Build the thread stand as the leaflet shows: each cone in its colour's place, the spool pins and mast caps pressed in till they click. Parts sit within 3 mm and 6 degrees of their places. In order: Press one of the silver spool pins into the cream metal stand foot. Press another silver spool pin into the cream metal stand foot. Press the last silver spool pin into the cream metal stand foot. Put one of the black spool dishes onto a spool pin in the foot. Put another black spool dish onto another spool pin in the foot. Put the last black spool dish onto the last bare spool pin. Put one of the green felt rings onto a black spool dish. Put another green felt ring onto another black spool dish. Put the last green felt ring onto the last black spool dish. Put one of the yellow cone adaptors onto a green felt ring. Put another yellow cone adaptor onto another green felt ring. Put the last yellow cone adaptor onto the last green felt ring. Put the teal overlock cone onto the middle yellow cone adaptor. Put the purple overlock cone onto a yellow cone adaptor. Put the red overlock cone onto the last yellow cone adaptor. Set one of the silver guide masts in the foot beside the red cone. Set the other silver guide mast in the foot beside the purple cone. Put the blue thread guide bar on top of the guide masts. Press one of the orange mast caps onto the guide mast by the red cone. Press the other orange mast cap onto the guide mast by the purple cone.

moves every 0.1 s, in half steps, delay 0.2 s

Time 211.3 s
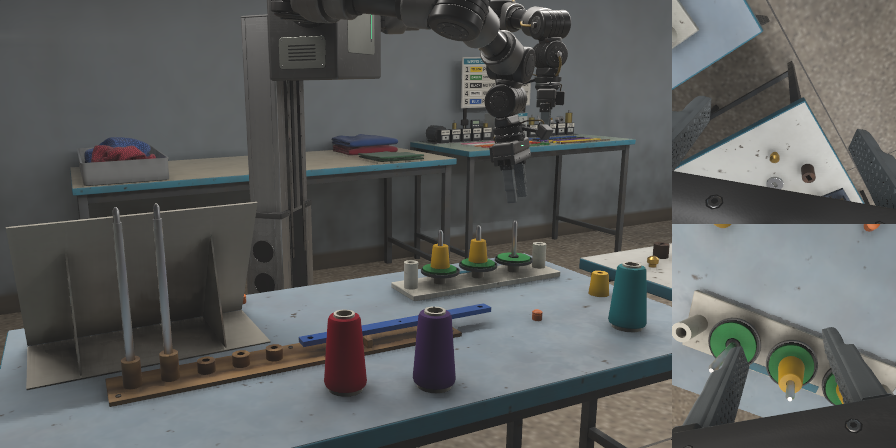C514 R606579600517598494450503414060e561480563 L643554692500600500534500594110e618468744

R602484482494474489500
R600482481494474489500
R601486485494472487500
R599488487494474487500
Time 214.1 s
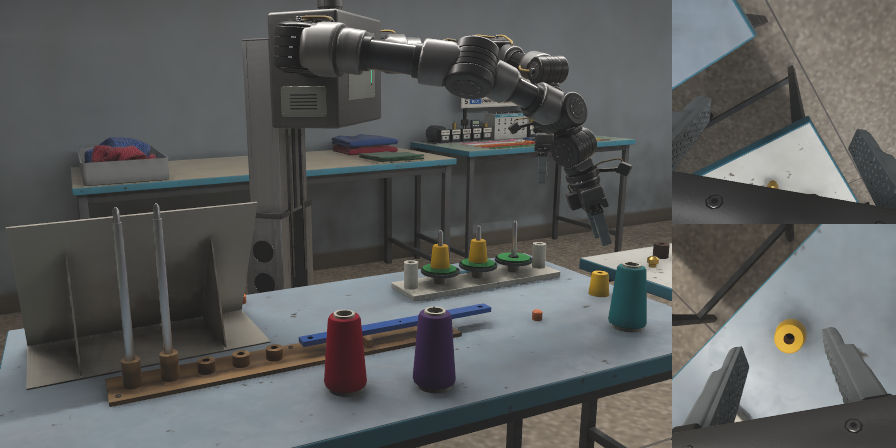C514 R647605594534594495485500401060e570510585 L643586692500600500534500594110e618499744

R500540500e500540500 L498540500e500540500
R500532498e499536496 L500532500e500536502
R500520500e499524494 L500520500e500526502
R500508500 L500508500
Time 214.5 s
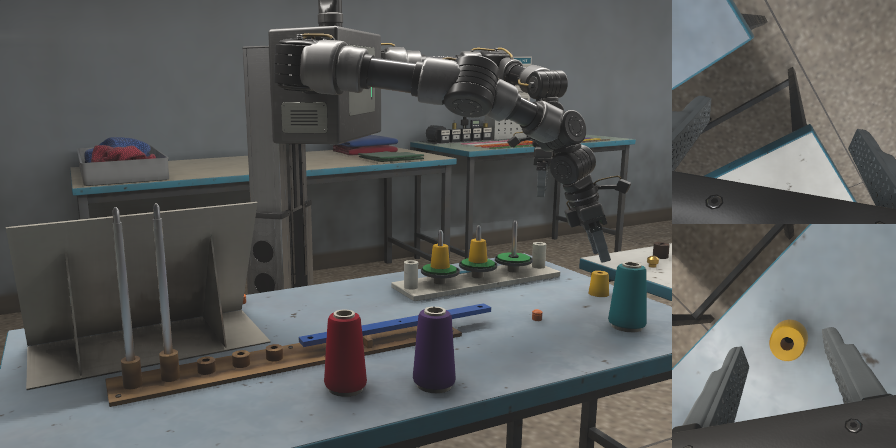C514 R647613594534594495485500401060e570519584 L643595692500600500534500594110e618508744

hold
hold
R496510503
R494522503
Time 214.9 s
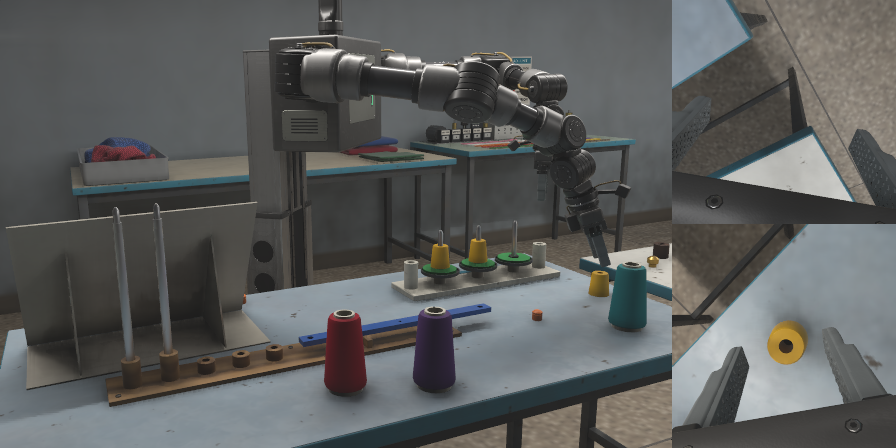C514 R647614594534594495485500401060e570520584 L643595692500600500534500594110e618509744

R496532503
R498534500
R500534500
R500534500
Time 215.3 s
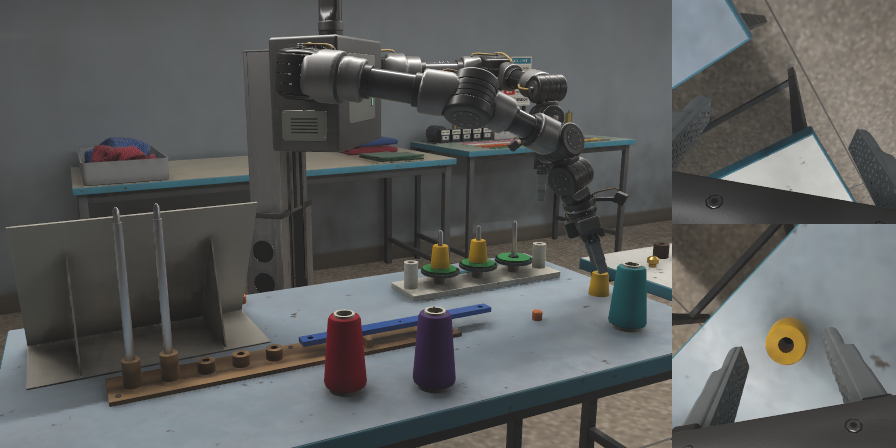C514 R646620594534594495485500401060e570525585 L643596692500600500534500594110e618509744

R498528500
R498520498
R500510498
hold
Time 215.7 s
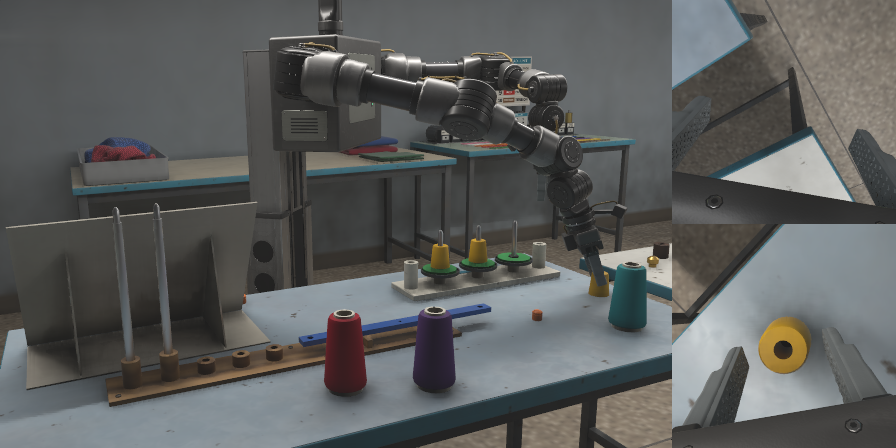C514 R646626594534594495485500401060e569530588 L643596692500600500534500594110e618509744

hold
hold
R500498500500500500493
hold
hold
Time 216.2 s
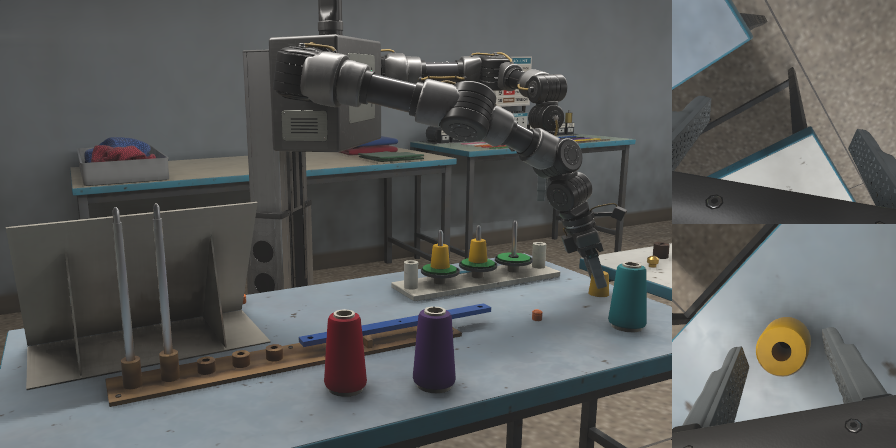C514 R646626594534594495485500401057e569530588 L643596692500600500534500594110e618509744

R500500500500500500493
hold
R498502500500500500493
hold
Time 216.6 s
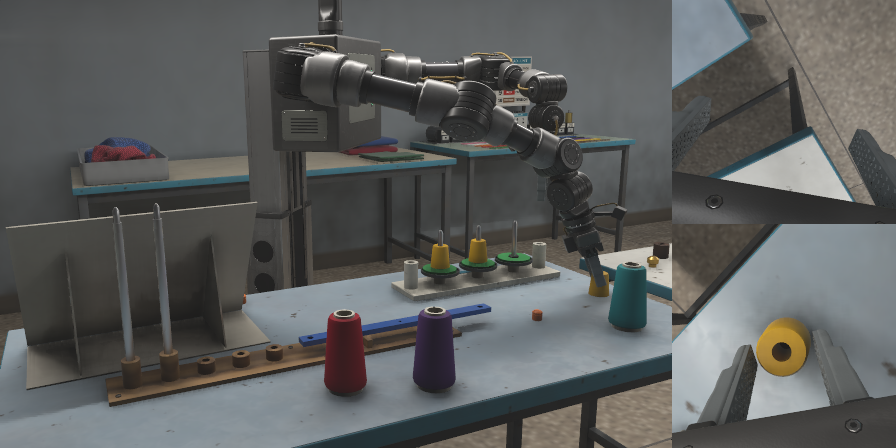C514 R646626594534594495485500401046e569530588 L643596692500600500534500594110e618509744

R500500500500500500493
hold
hold
hold
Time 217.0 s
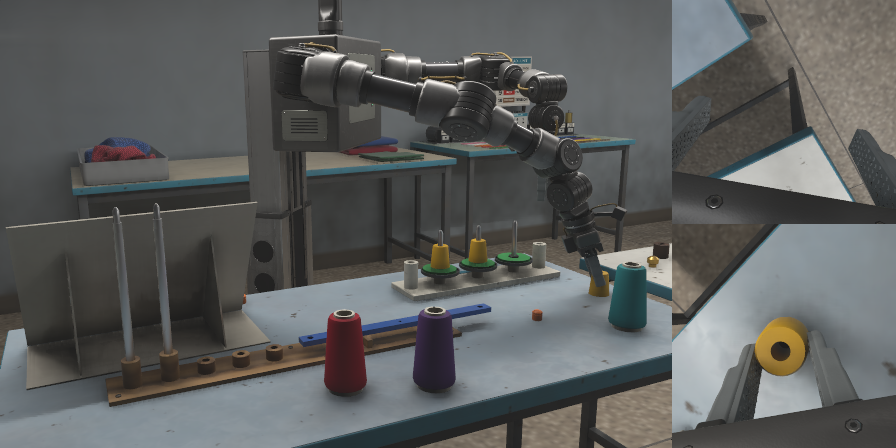C514 R646627594534594495485500401037e569530588 L643596692500600500534500594110e618509744

R500500500500500500493
R500500500500500500504
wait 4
R500488500
R500476500
R502470500
R500470498
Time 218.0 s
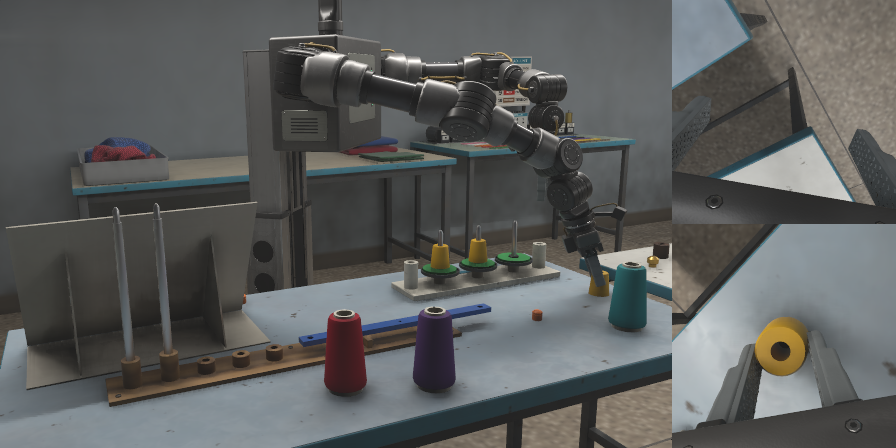C514 R646625594534594495485500401037e569528587 L643596692500600500534500594110e618509744

R496466501500502500500
R494458503500504500500
R489440506500508500500
R486422511500510500500
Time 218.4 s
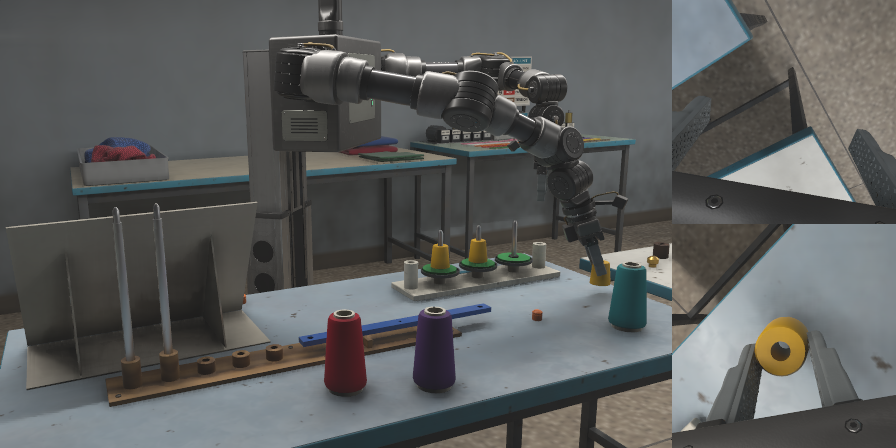C514 R646618594534594494484500401037e570522584 L643596692500600500534500594110e618509744

R482414513500510502500
R480414516500512502500
R476418516500512500500
R471422519500512500500
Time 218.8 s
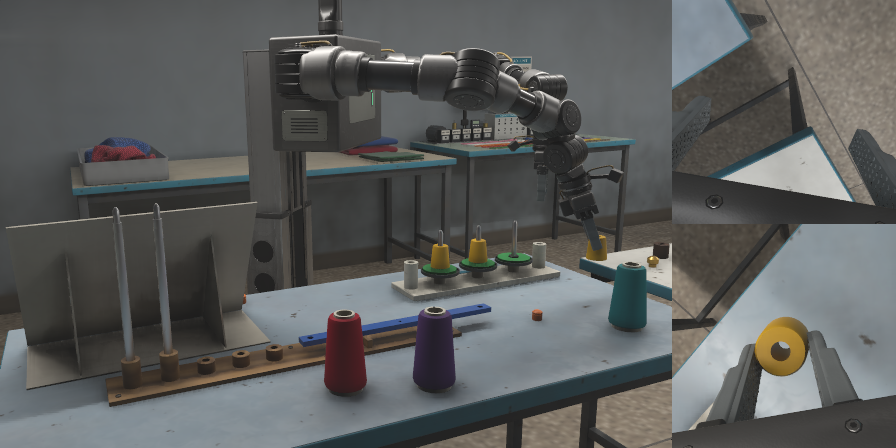C514 R643601597533594492477500403037e569509578 L643596692500600500534500594110e618509744

R465434530500518502500
R456446540500522502500e500456510
R448464552500524502500e503468518
R442480555500526502500e506478523
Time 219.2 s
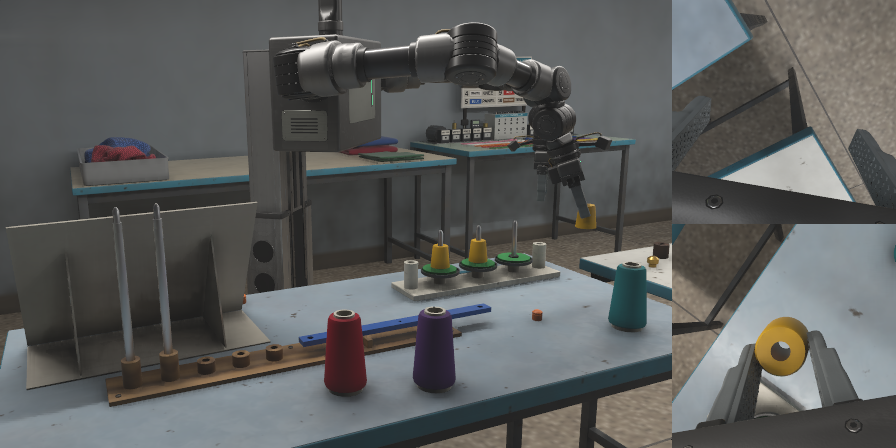C514 R636586602532594488465500406037e568498577 L643596692500600500534500594110e618509744

R441492557500526500500e510476535
R437500558500526500500e512468547
R437502556500526502500e510462555
R437504556500524502500e508464559
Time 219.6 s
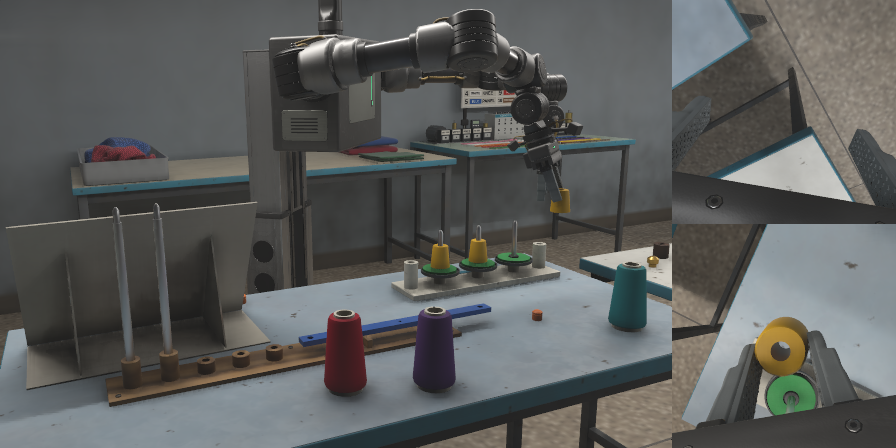C514 R624582614530594483448501414037e569492583 L643596692500600500534500594110e618509744

R437508556500524502500e509474561
R442514551500522502500e509482561
R463528531500514502500e509504543
R486536513
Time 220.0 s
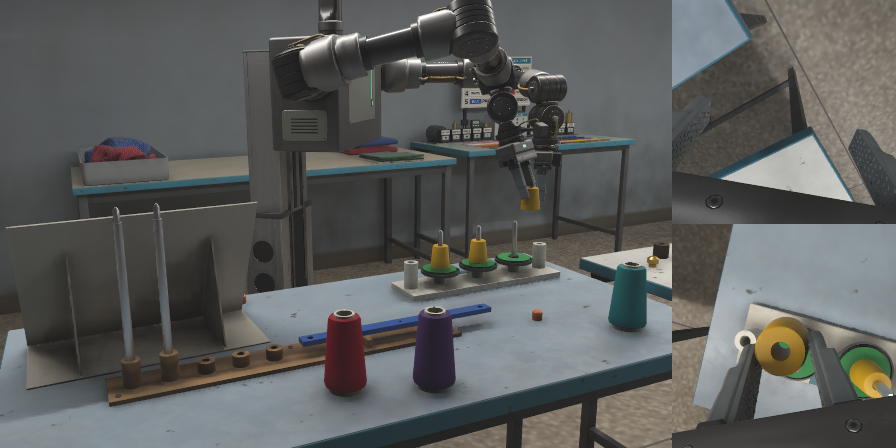C514 R610583626526594478434501425037e571486596 L643596692500600500534500594110e618509744

R498528502
hold
hold
hold
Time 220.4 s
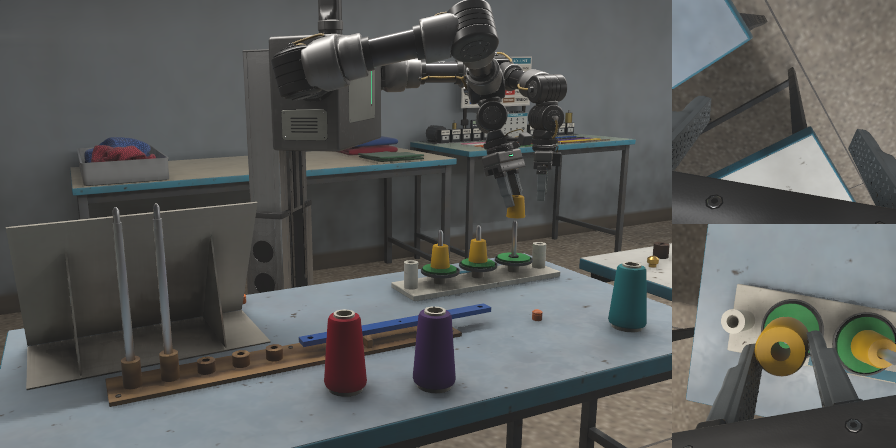C514 R607589628524594477431500428037e572490598 L643596692500600500534500594110e618509744

hold
hold
hold
R500502498
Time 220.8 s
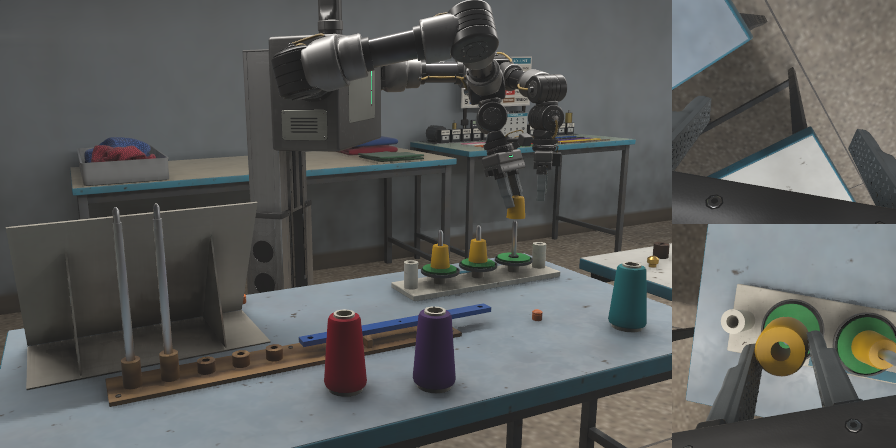C514 R607589629524594477431500428037e572490598 L643596692500600500534500594110e618509744

R498504498
R498506500
R498506500
R500506498
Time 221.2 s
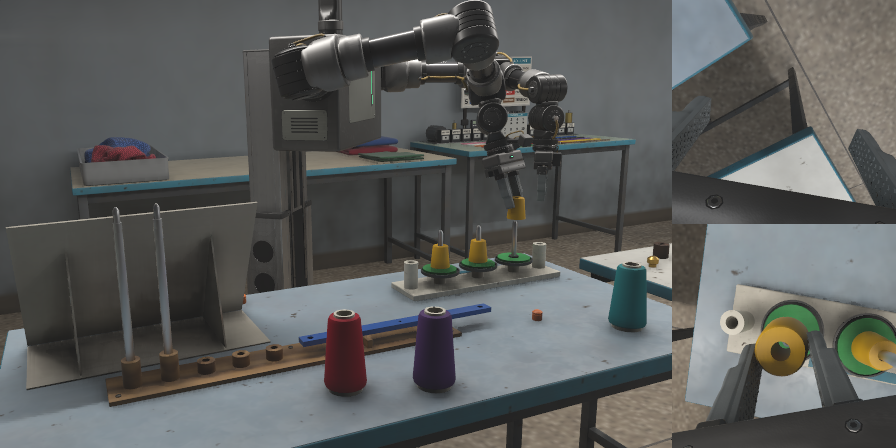C514 R607590628524594477431500428037e572490598 L643596692500600500534500594110e618509744

R500506498
R500506500
R498508500
R498510500
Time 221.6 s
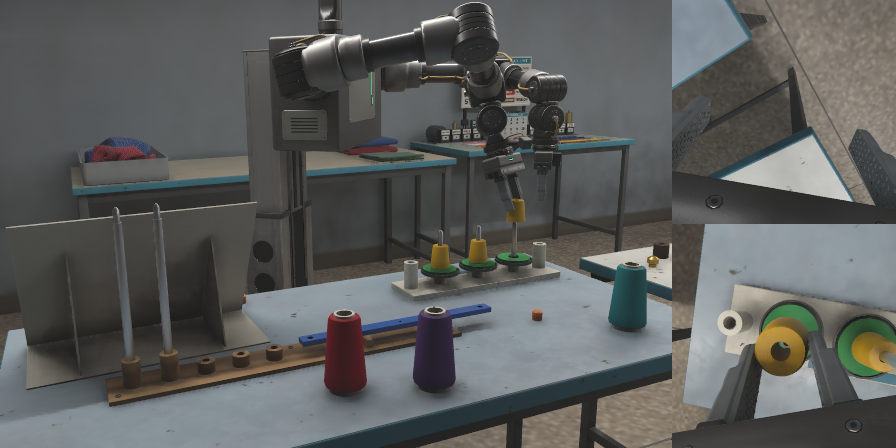C514 R607591628524594477431500428037e572491598 L643596692500600500534500594110e618509744

R500512500
R500512500
R500510500
R500510500
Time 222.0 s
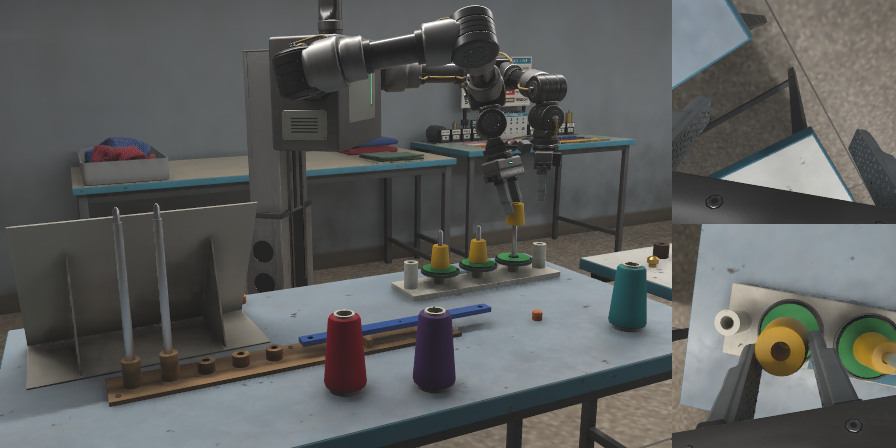C514 R607593628524594477431500428037e573493598 L643596692500600500534500594110e618509744

R500512500
R500512500
R500512500
R500510500
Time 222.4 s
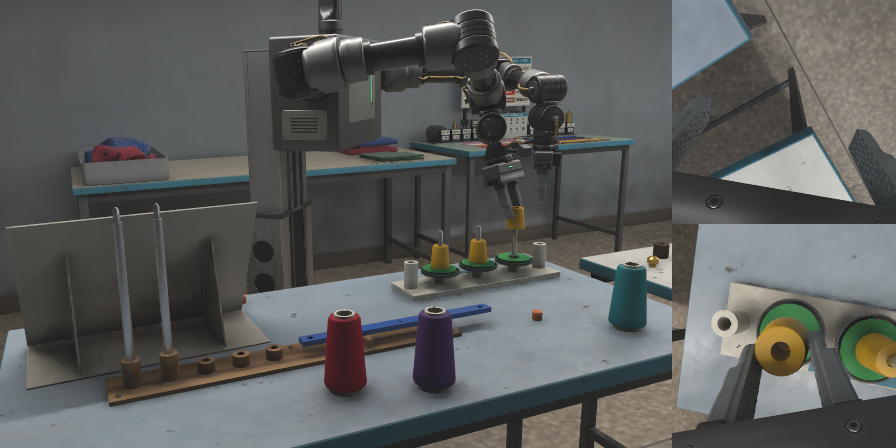C514 R607596628524594477431500428037e573495598 L643596692500600500534500594110e618509744

R500510500
R500510500
R498512500
R498512500
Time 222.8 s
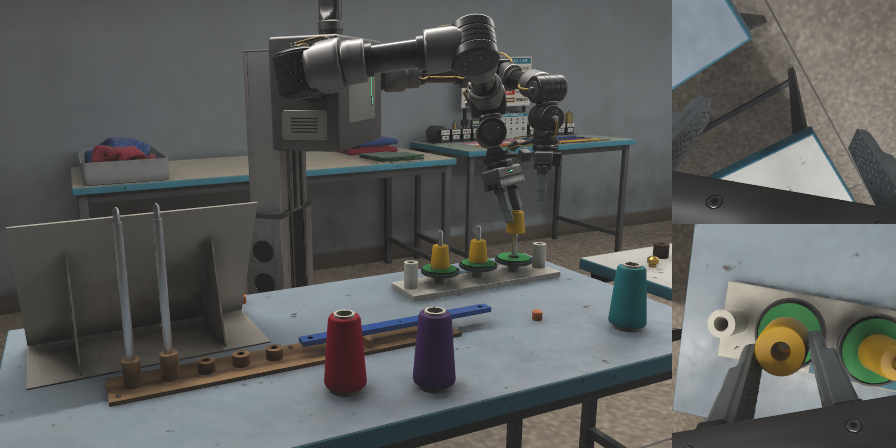C514 R607598628524594477431500428037e573497599 L643596692500600500534500594110e618509744

R500512500
R500510500
R500510500
R500510498
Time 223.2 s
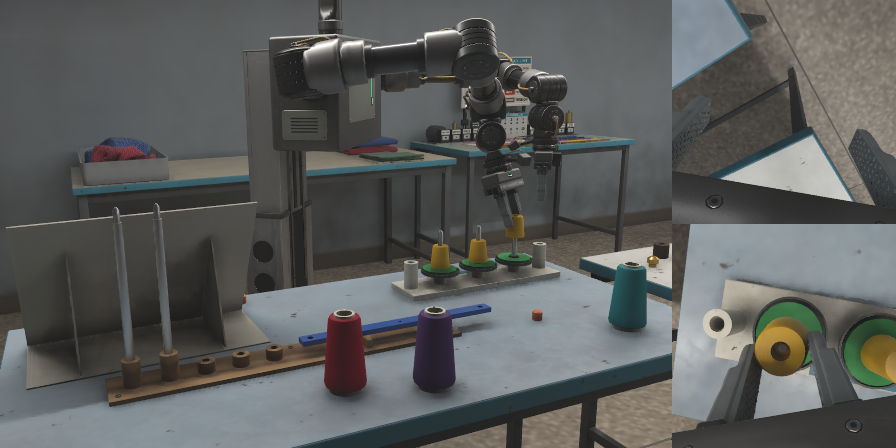C514 R607601628524594477431500428037e574499599 L643596692500600500534500594110e618509744

R500512498
R500512500
R500512500
R500510500
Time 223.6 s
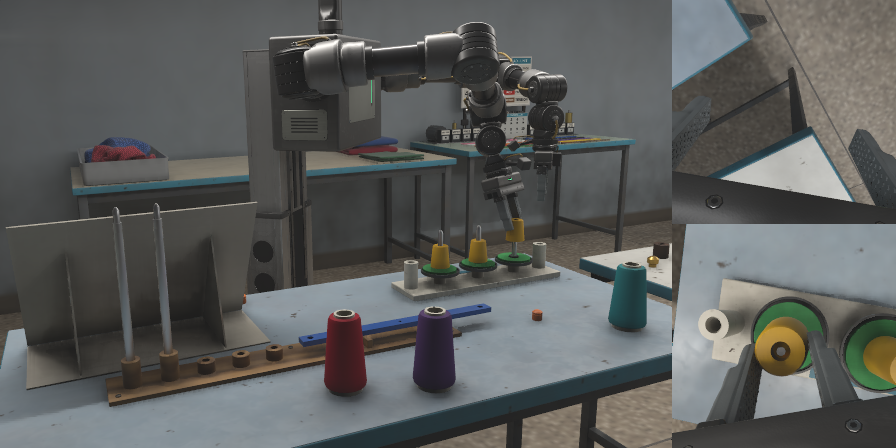C514 R607604628524594477431500428037e574501599 L643596692500600500534500594110e618509744

R500510500
R500512500
R500512500
R500512500
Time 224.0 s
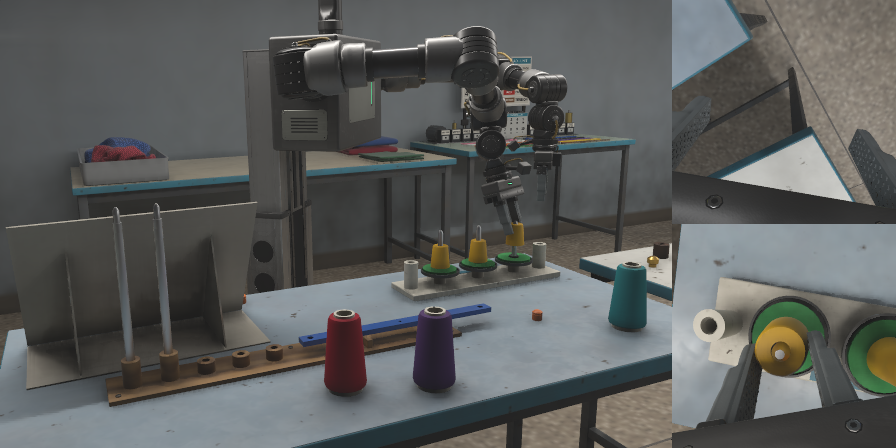C514 R607606628524594477431500428037e574503599 L643596692500600500534500594110e618509744

R500510500
R500510500
R500512500
R500512500
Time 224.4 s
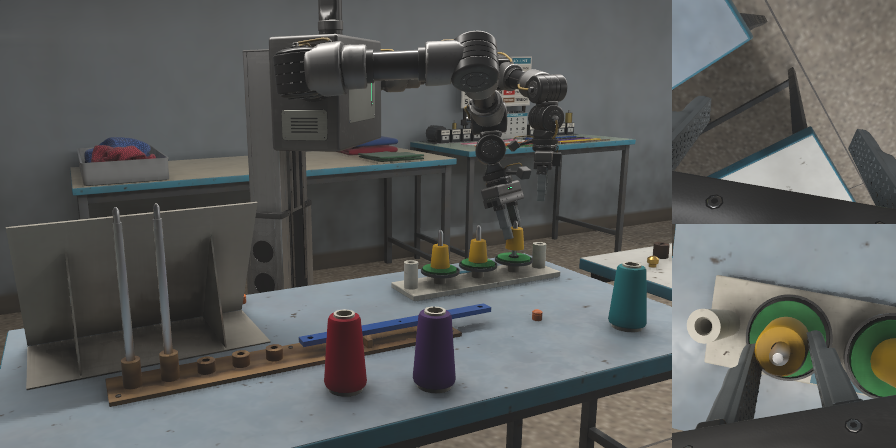C514 R607609628524594477431500428037e574505600 L643596692500600500534500594110e618509744

R500512500
R500510498
R500506498
R500504500
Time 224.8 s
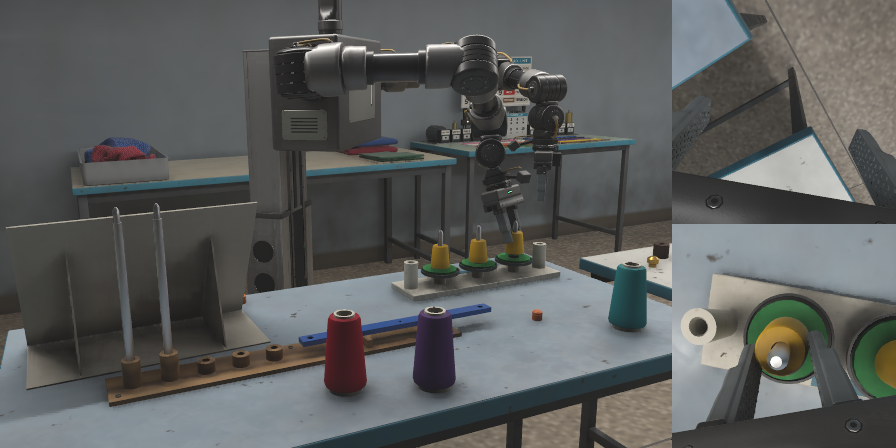C514 R607611628524594477431500428037e574508600 L643596692500600500534500594110e618509744

R500504500
R500506500
R500506500
R500504500
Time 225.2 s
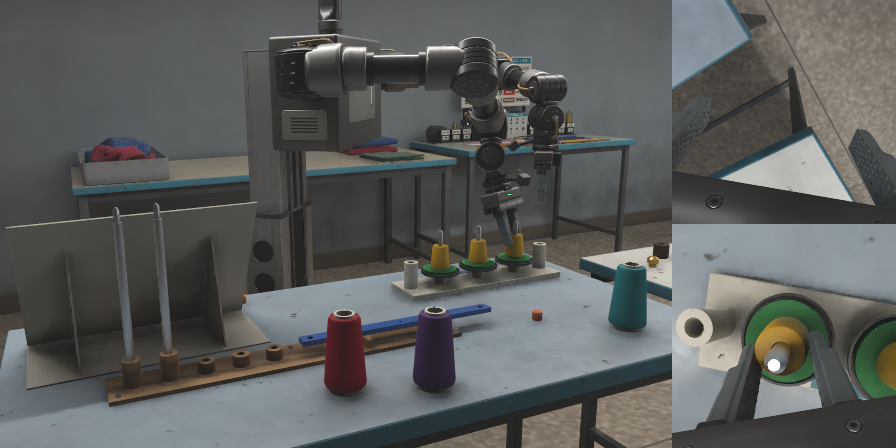C514 R607613628524594477431500428037e574508600 L643596692500600500534500594110e618509744

R500506500
R500508500
R500500500
hold
hold
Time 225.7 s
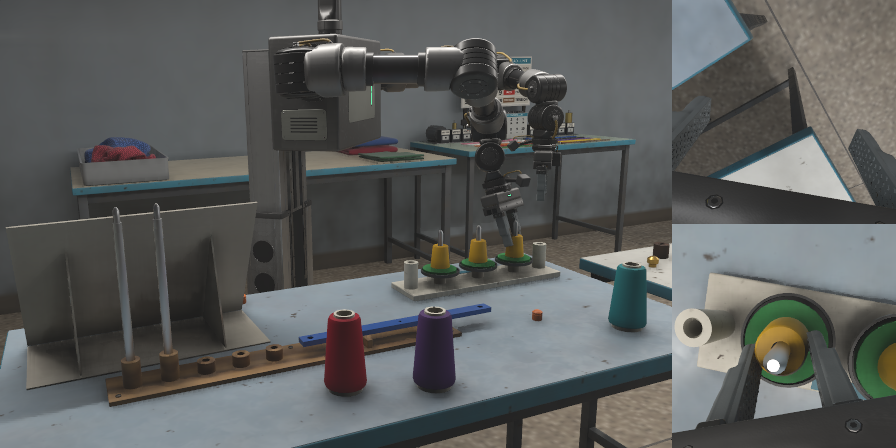C514 R607613628525594477431500428037e574509600 L642596692500600500534500594110e618509744

hold
hold
R500500500500500500523
hold
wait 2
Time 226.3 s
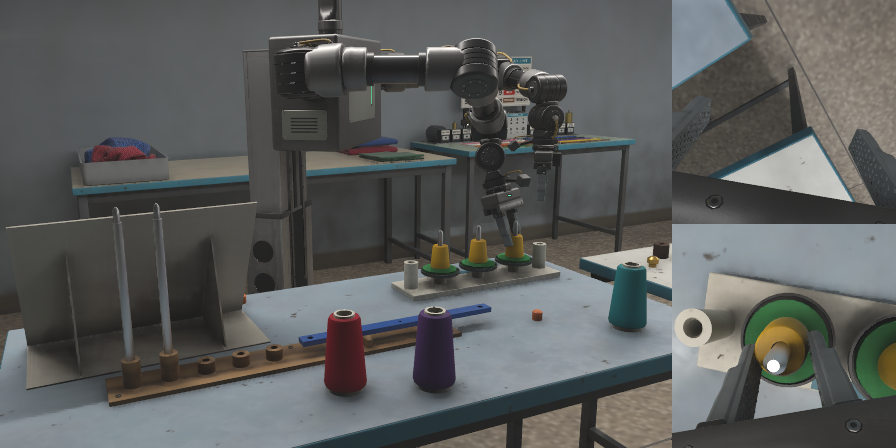C514 R607613628524594477431500428040e574509600 L643596692500600500534500594110e618509744

hold
R500500500
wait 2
R500478498500500500525
R500452498
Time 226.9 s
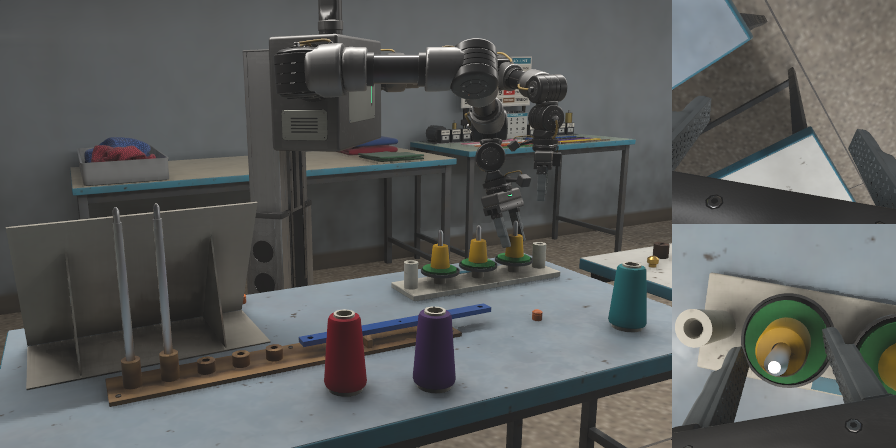C514 R607613628524594477431500428060e574509600 L643596692500600500534500594110e618509744

R500426500
R500410500
R506406487
R511418472500496500500e485432470
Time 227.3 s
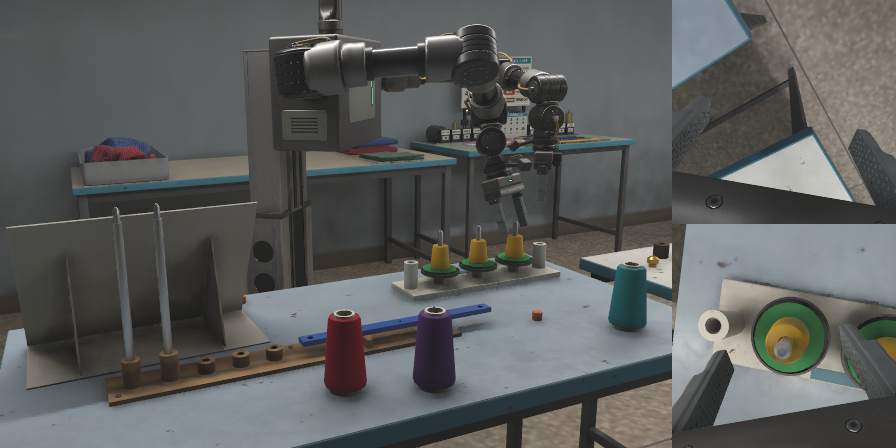C514 R607598628525594477431500428085e573498598 L643596692500600500534500594110e618509744

R521450444500492500500
R530482418500490500500
R537502406500490500500
R537506406500490500500
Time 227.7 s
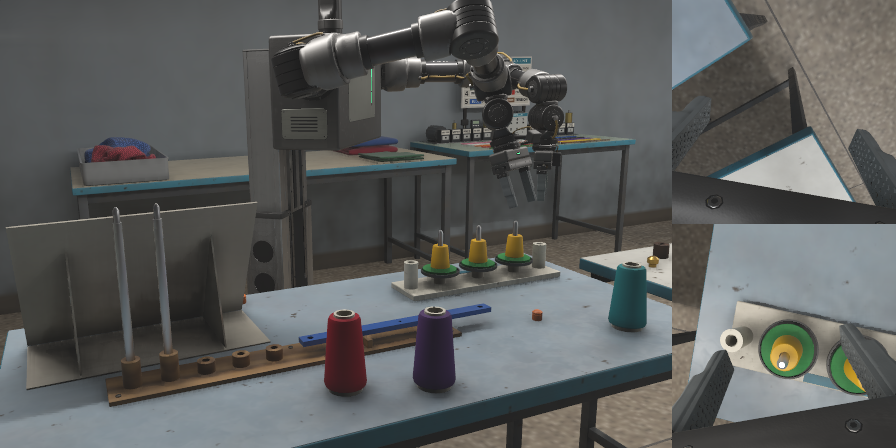C514 R613587614526594478435500424085e569488587 L642596692500600500534500594110e618509744

R535502411500488500500
R536498413500488500500
R538498412500490500500
R538502412500490500500e479518451
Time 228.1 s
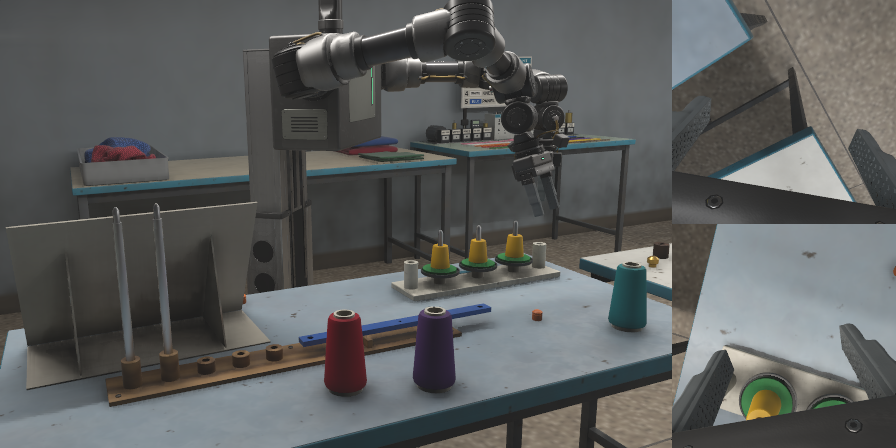C514 R620587597527594480441500419085e565489574 L643596692500600500534500594110e618509744

R539504410500488498500e480522453
R539506408500488498500e481522461
R537506406500490498500e481530461
R532504405500490500500e484528466
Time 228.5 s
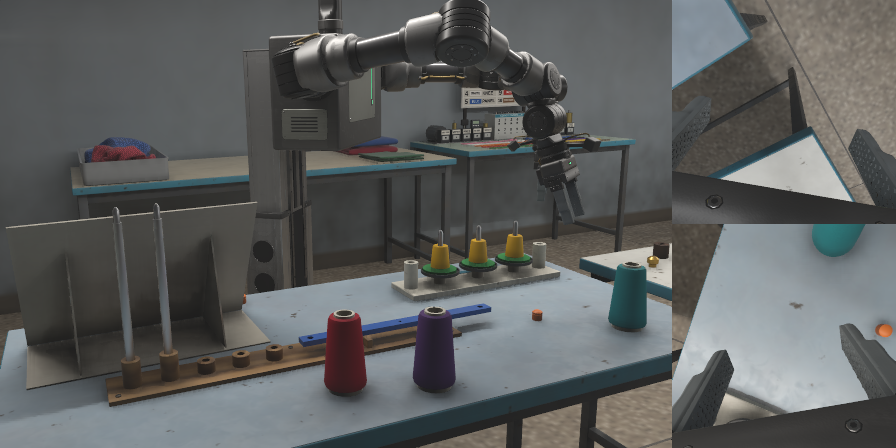C514 R628588577529594483448500414085e561493564 L643596692500600500534500594110e618509744

R532502403500490500500
R534502405500488498500
R535508411500488498500
R535514421500490498500e510544512
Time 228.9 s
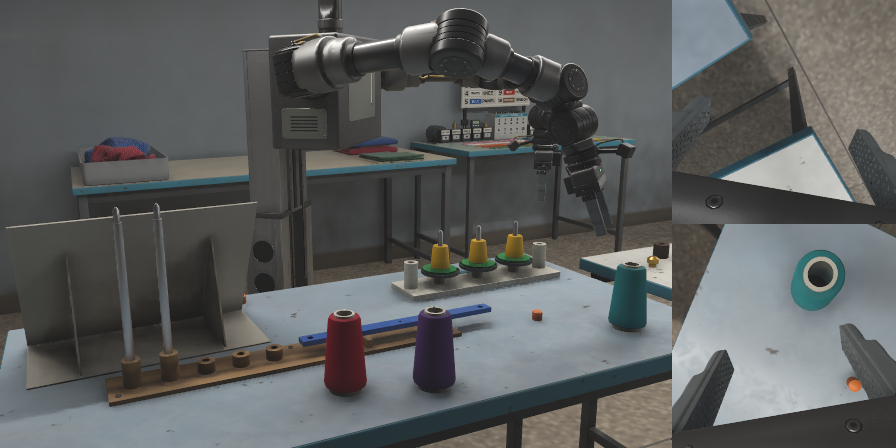C514 R636589556530594485455500411085e558499559 L642596692500600500534500594110e618509744

R524530451e513550514
R509540484
R504526501498500500500
hold
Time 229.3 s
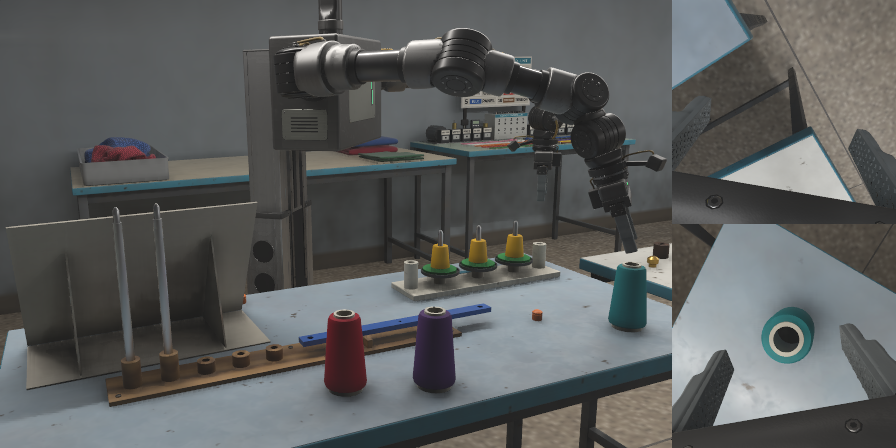C514 R641594545531594487459501409085e561508562 L643595692500600500534500594110e618509744

hold
hold
R498500500
hold
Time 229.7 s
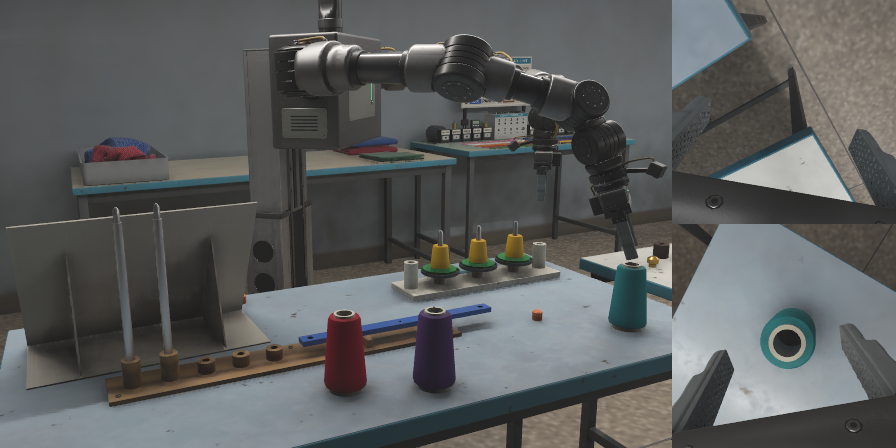C514 R641596545531594486459500409085e561509563 L643596692500600500534500594110e618509744

hold
hold
R502512500
R502524500
R500532500
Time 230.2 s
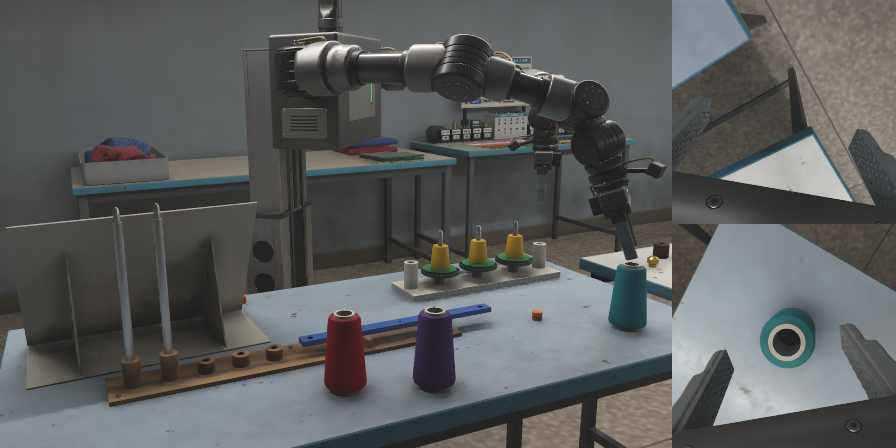C514 R641597545531594486459500409085e561509563 L643596692500600500534500594110e618509744

R502532500
R500534500
R500532498
R500534498
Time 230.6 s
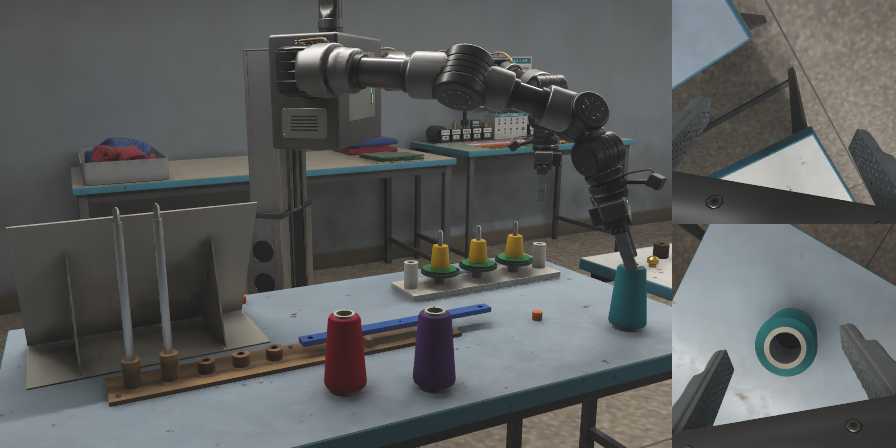C514 R641603545531594486459500409085e562515566 L643596692500600500534500594110e618509744

R502532498
R500528498
R500518498
R500510500
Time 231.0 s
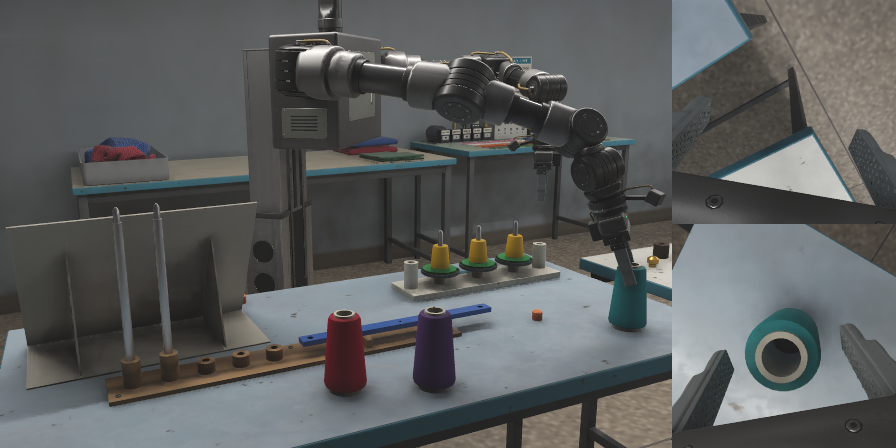C514 R641610545531594486459500409085e563521569 L643596692500600500534500594110e618509744

hold
hold
R500500500500500500493
R500500500
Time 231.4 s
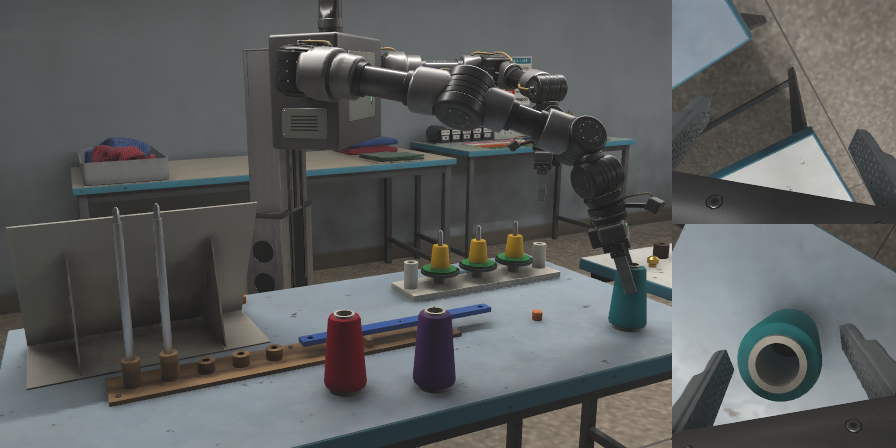C514 R641612545531594486459500409085e563523569 L643596692500600500534500594110e618509744

hold
R498500500500500500493
hold
R500498500500500500493
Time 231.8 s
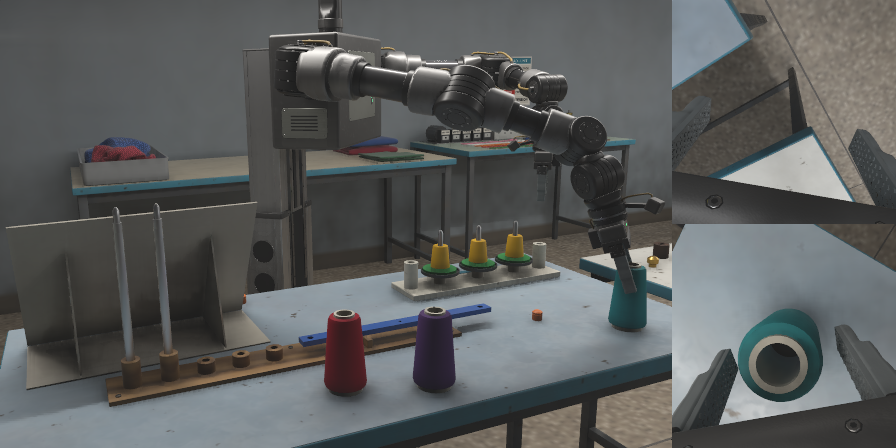C514 R641612545531594486459500409072e563523569 L643596692500600500534500594110e618509744

hold
R500500502500500500493
hold
R500500500500500500493
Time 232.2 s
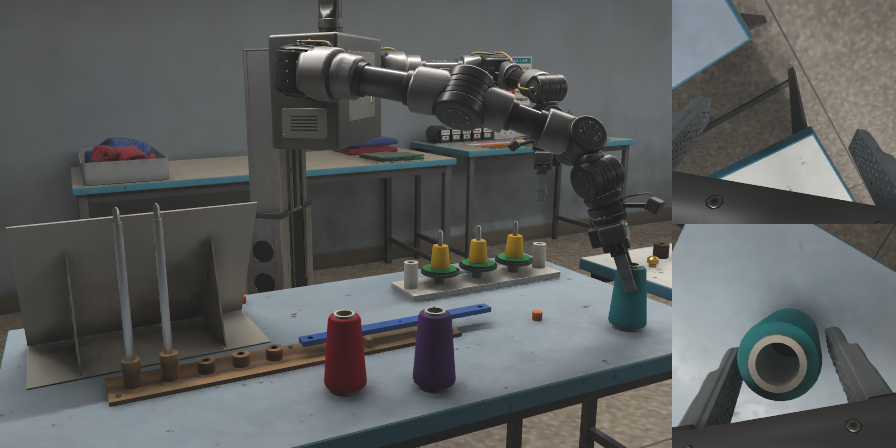C514 R641612545531594486459500409058e563522569 L643596692500600500534500594110e618509744

hold
hold
hold
R500500500500500498493
R500500500500500498504
